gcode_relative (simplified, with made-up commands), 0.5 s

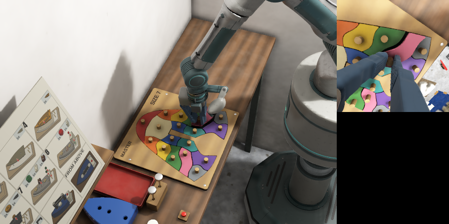R 422 254 43, -7 -8 -99, -98 -20 9, 13. Camera 76 1197 1336, 28 -56 -78, -92 -39 -5

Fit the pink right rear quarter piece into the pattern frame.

G91 G1 X0.4 Y-0.5 Z-4.4 A0.0 B0.0 C0.0 S8.6
